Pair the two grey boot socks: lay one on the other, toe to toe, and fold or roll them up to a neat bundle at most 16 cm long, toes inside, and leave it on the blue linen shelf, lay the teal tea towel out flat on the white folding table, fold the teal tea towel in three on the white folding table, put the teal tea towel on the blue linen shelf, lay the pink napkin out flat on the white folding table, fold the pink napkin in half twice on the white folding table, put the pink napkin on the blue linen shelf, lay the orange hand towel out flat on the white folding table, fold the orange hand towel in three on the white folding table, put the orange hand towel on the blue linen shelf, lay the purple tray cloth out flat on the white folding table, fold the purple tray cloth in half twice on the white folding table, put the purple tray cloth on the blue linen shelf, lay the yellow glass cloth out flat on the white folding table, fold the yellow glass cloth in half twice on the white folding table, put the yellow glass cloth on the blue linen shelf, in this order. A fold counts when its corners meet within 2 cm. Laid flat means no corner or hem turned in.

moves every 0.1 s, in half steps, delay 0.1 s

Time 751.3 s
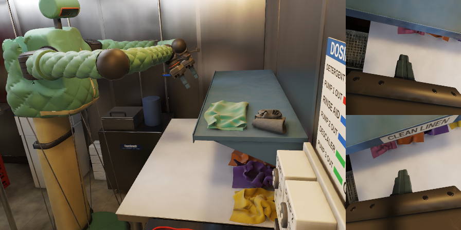C520 R514592616548587487475499403000e438535507 L530592668545589488474500403000e464555793

R497506497e503518505 L496506499e506508492
R496516499e505530507 L497516497e506524492
R496528499e505538507 L497528497e506536492
R498540499e505546507 L497538497e506546492
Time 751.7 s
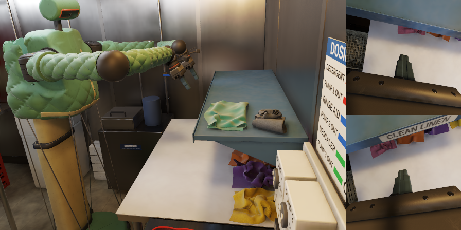C520 R514595616548587487475499403000e438537507 L530594668545588488474500403000e464557793

R498548499e505556507 L497548497e505554494
R498550499e506558505 L497550497e505552494
R496542499e505550504 L496542499e505546494
R496538499e503546505 L496536499e505546494
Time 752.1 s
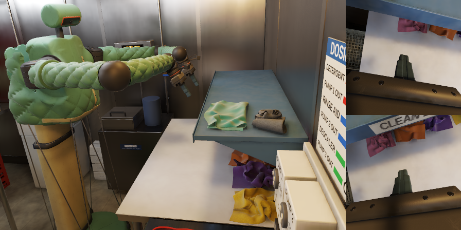C520 R515605616548587487475499403000e438547507 L530605668545589488474500403000e464567793

R496538499e503550505 L496538499e506548492
R496542499e503554505 L496540499e506552492
R497542497e503554505 L498542499e506552492
R497542497e503554505 L498542499e506550492
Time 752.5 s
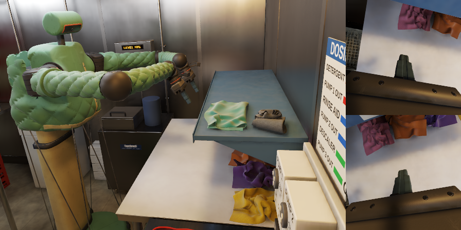C520 R514615616548587487475499403000e438556507 L529614668545588488474500403000e464576793

R496542499e505554507 L497542497e506550492
R497542500e505552507 L497540497e506550492
R497542500e505552507 L497540497e505550494
R497538497e503550505 L496538499e505548494
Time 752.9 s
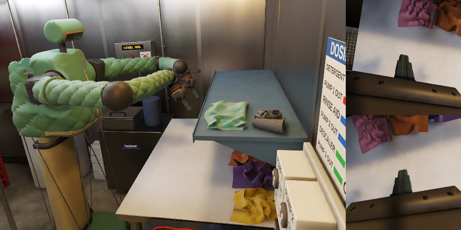C520 R514625616548587487475499403000e438566507 L530624668545589488474500403000e464586793

R497538497e505550504 L496540499e505548494
R496540499e503550505 L496540499e505548494
R497540500e505550507 L498538499e505548494
R497538500e503550505 L498538499e505548494
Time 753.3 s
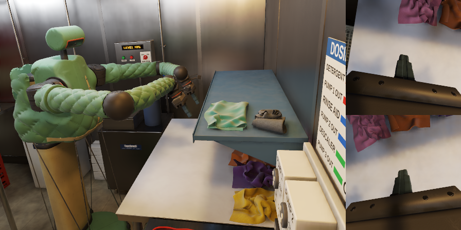C520 R514634616548587487475499403000e438576507 L529633668545588488474500403000e464595793

R498534499e503548505 L498534499e506546492
R497522497e503540505 L497522497e506538492
R497512497 L497510497
hold
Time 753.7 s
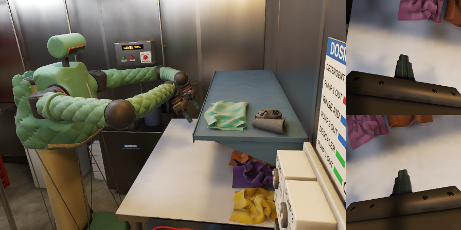C520 R514642616548587487475499403000e438584507 L530641668545589488474500403000e464604793

hold
hold
hold
R503502500 L503504497
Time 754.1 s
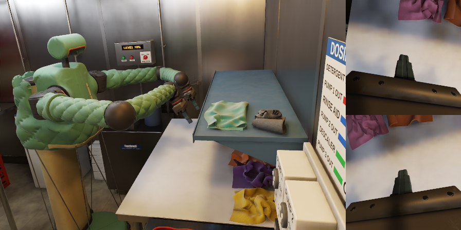C520 R514642615548587487475499403000e438585507 L529641668545588488474500403000e464604793

R511506499501500498500 L508508497
R523514498 L518514497498500499500
R531520498 L527518496
R543528499501500498500 L534526497
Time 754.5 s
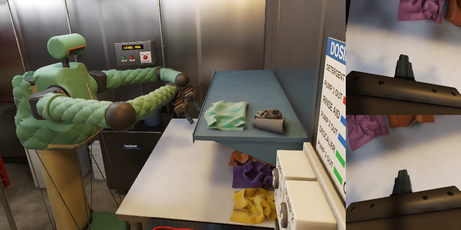C520 R517644616548587487475500403000e438586508 L532644668545588487474500403000e464605793

R551532502503498497500 L539532494
R557540501 L545538494497502500500
R557542501 L546538495
R558536500503498497500 L548538496498500499500
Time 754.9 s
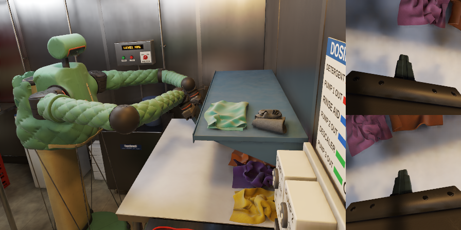C520 R529652616549586488475501403000e441591511 L541651667545588486473498404000e466609790

R559530498 L549536495498500499500
R558526497 L546532492
R558524497501500498500 L548530493498500499500e520516470
R558522497503500497500 L546524492
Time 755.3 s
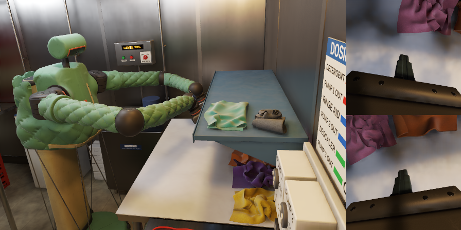C520 R542660616550586490476502403000e445596517 L553660666545588485473498404000e469613786

R561524499 L547520491498502499500
R564522499500498497500 L547520491
R566518503501498496500 L545520494
R568516500 L545520494497500500500
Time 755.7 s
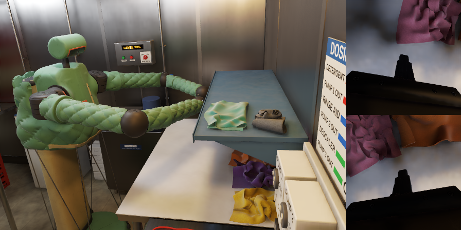C520 R556666616551586491477503403000e448600524 L564666664545588484472497404000e472615781

R568516497 L543518492e523512464
R561518497 L541518493
R548522496 L536518491
R536524494 L529522491
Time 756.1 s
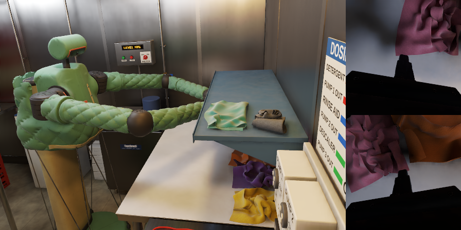C520 R571671616551585491477504403000e452604532 L574671663544588483472495404000e475617776

R524528494 L522526490
R516528493 L518526494
R511524493 L511522496
R505514494 L504512495
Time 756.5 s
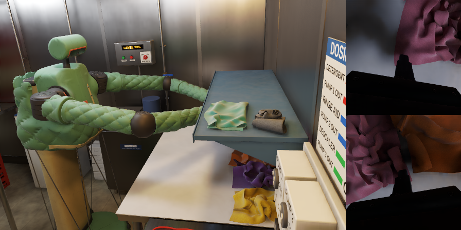C520 R578677615552585491477504403000e454607537 L580677662544588483472495404000e478620772

L500502497
hold
hold
R497496500501500498500 L497496500
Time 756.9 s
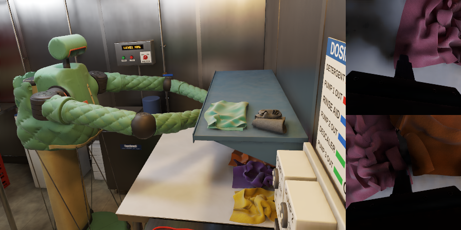C520 R579680614552585491477504403000e454609538 L581679661545588483472495404000e478621771

hold
L500496500
hold
R496496499 L498496499
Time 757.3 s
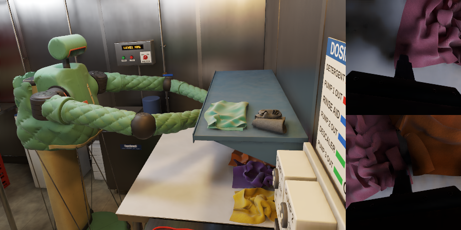C520 R579680614552585492477505403000e454609538 L581679662545588483472495404000e478621771

hold
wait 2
R498498499 L498498499
R498500499
R498500499 L498500499
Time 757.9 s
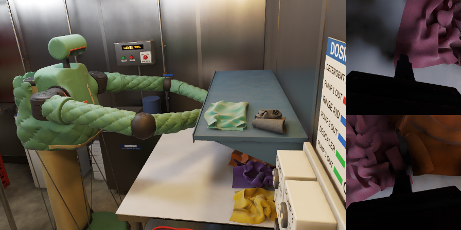C520 R579680614552585492477505403000e454609538 L581679662545588483472495404000e478621771

R498500499 L500500497
R500500497 L500500497
R500500497
L498500499
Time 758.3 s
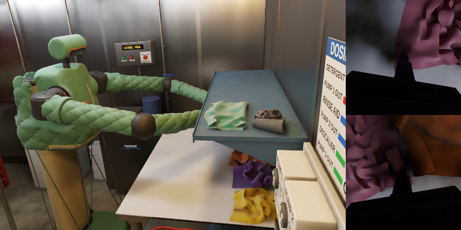C520 R580680614552585492477505403000e454609538 L582680661545588483472495404000e478621770

R498500499
L498500499
L498502499
R496502499 L497502500
R492502501 L495502503
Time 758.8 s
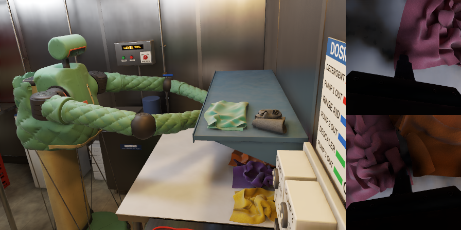C520 R580680614552585492477505403000e454609538 L582680661545588483472495404000e478622770

R486502501500500503500 L489502509502502501500
R480504502 L486504514
R475508505500500503500 L483506517502502504500
R471510507499500504500 L480508517
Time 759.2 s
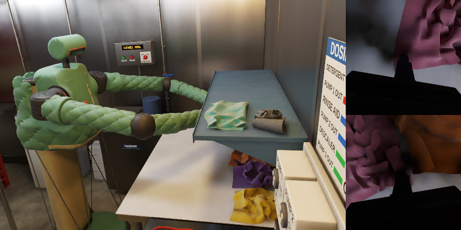C520 R578681615552585492477504403000e454609537 L580680663544588483472496404000e477621772

R468512507500500506500 L479508522502502504500
R465514507500500506500 L478512523503502505500
R464516506499500507500 L476514525503502505500
R462520507501500508500 L475514523503502505500
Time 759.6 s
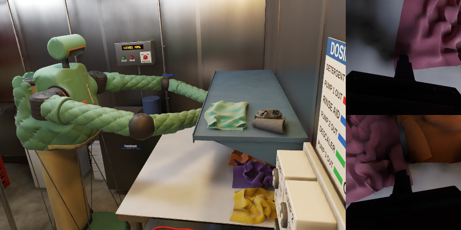C520 R571681616550586491477504403000e453609535 L576680667542589483470496405000e475621776

R464520506501500508500 L475516523503500505500
R462522504501500508500 L475516523503500505500
R464522506501500508500 L475518523503500505500
R464522506501500508500 L476518522503500505500
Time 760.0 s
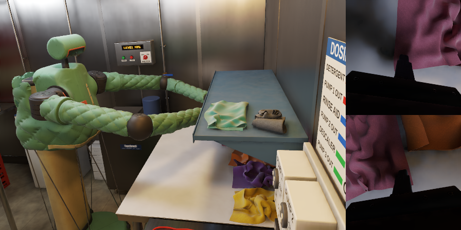C520 R564681618547588491476503403000e452608532 L571681672540590484470496405000e472620780

R465522504501500508500 L473518522505500507500
R463522503501500508500 L472518521505500507500
R459522502499500510500 L469518521503498508500
R456522502501500511500 L466518524
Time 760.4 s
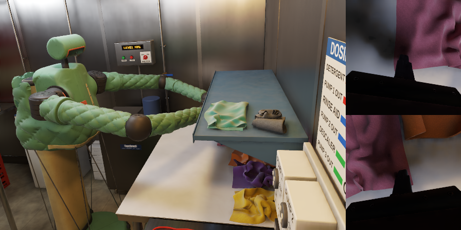C520 R558681619544589492476503403000e451608530 L567681677538591485470497405000e469620784

R455522504501502511500 L468518525505498507500
R455522504501502511500 L466518524505498507500
R455520501501500511500 L466518524503498508500
R455520501501500511500 L465516525503498508500
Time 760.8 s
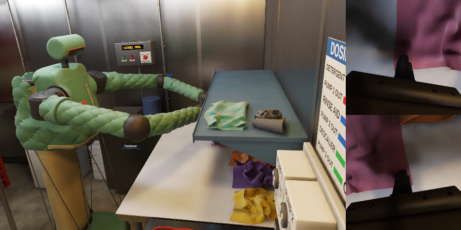C520 R549681620539592492475501403000e449608527 L560681681535593487471498404000e465619789

R455520501501500511500 L465516523505498507500
R456520502501500508500 L466516521505498507500
R459518502501500508500 L468516520503498508500
R462518499499500510500 L470516519
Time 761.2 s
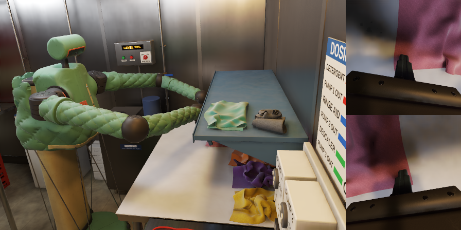C520 R541681621534594492475501403000e448607524 L554681686532594490473499404000e462618793

R464516499501500508500 L472514518503500505500
R469514500501500508500 L473514516503498505500
R472514499 L478512513503498505500
R476512500500500506500 L481512510
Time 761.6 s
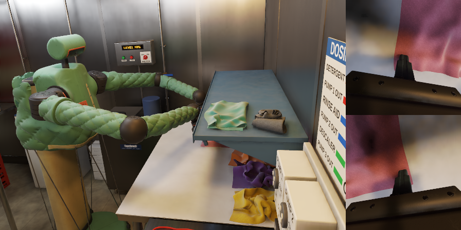C520 R535681621530595492475500403000e447607522 L549681690529595491474499403000e459617796

R482510500 L485510508
R487510500 L488508505503500503500
R490510499500500503500 L492508503
hold
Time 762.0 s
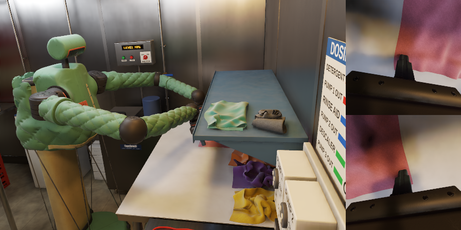C520 R532681621528596493475500403000e446607521 L547681692528596493474500403000e458616798

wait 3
R496508499
R496506499 L494506500
R493506499 L494504500
R490504499 L492504501
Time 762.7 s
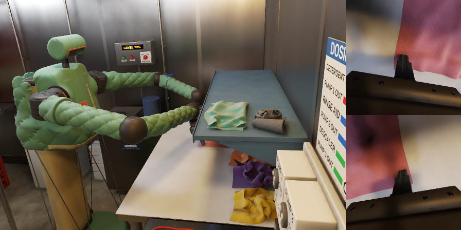C520 R531681621527596493475499403000e446607521 L546681692527596493474500403000e458616798

R486504501 L487504502
R482504503 L482504503
R475506505 L475504505499498502500
R471506504 L471506507
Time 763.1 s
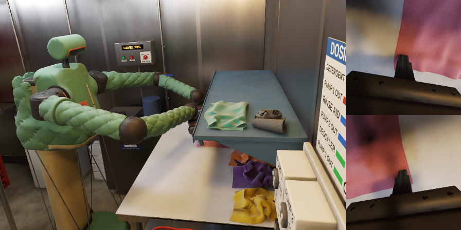C520 R529681622527596493475499403000e446607520 L544681692527596493474500403000e456616799

R466508506 L467506508
R462508507 L464508509
R459510507 L461510509
R457512508 L458510509502498501500
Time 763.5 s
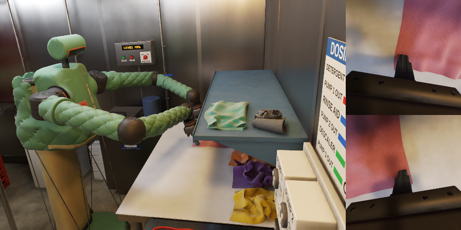C520 R522681623527596493475500403000e445607519 L537681694527596492475499403000e453615802

R455514509500498503500 L457512511
R455514509 L457514511
R454514508 L457514511500500503500
R457514508502500501500 L457514511
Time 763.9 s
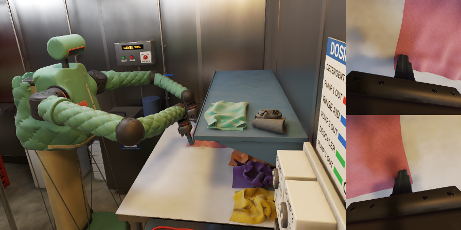C520 R513681625527596493476499403000e444607517 L529681696528596493476500403000e449614807

R458516506 L457514511500498503500
R458514506 L460514510
R459514505 L461514509
R461514506 L461514509
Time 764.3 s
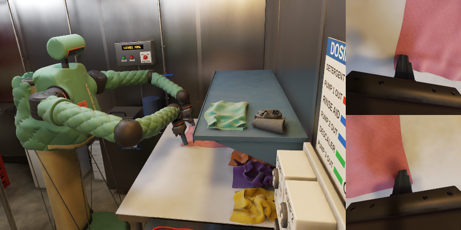C520 R505681627527596494476500403000e443608515 L521681699527596493477500403000e444613810

R458514506500498503500 L458512509
R455514506 L457512508
R452514507 L455512506
R452514507 L454514508500498503500
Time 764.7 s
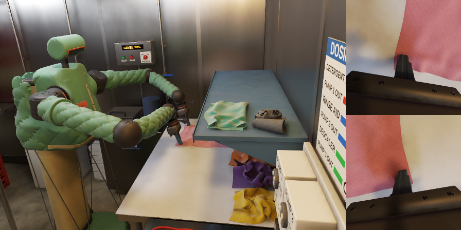C520 R497681628527596494477500403000e442608514 L513681700527596493477500403000e439612814

R454514505 L452514507
R454514505 L452514507
R455514504 L455514506
R455514504499498502500 L456514505
